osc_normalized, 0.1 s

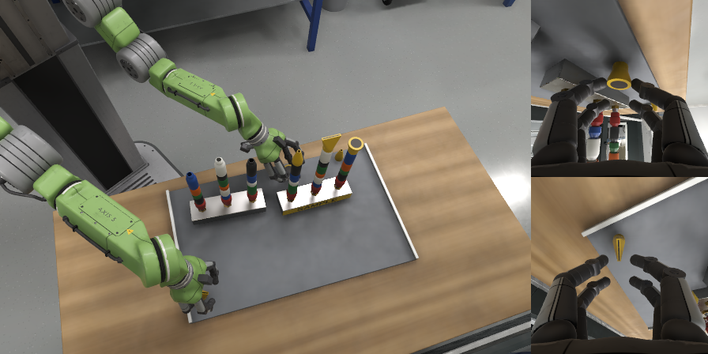R 707 -38 88, 16 13 -98, -64 77 0, 30, tips 19 -23 147, 18 23 147, -18 23 147, -18 -23 146. L 612 349 54, 56 31 -77, -49 87 0, 32, tips 18 23 147, 18 -25 146, -18 -23 147, -18 23 147. Base. Camera 912 -56 992, -32 31 -89, 69 73 1

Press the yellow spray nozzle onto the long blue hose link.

[0.000, 0.000, 0.000, 0.000, 0.000, 0.000, 0.53, 0.000, 0.000, 0.000, 0.000, 0.000, 0.000, 0.000, 0.000, 0.000, 0.000, 0.000, 0.000, -0.002, 0.003, -0.001, 0.000, 0.000, 0.000, 0.57, 0.000, 0.010, 0.000, 0.000, -0.010, 0.000, 0.000, 0.011, 0.000, 0.000, -0.009, 0.000, 0.000, 0.000, 0.000]
